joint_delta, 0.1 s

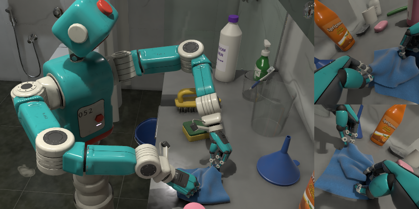R joints 95 15 -99 72 -92 35 -141, 440 71 20, -14 38 -91, 88 46 6, 14, tips 10 14 82, 10 48 83, 4 29 49, -6 27 43, -14 26 39. L joints 115 56 -121 98 77 -34 70, 444 163 38, 7 -43 -90, -99 -16 0, 0, tips 8 -26 81, 11 -36 82, 4 -30 42, -6 -28 37, -14 -28 34. Torso joints 324. Camera 789 -336 654, -62 53 -58, 65 76 1

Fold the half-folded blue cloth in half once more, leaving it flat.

R527523488550490503539499t500500500i500500500m500500500l500500500 L493498498498492507505500t504487495i501510496m500500500r500500500l500500500 T504
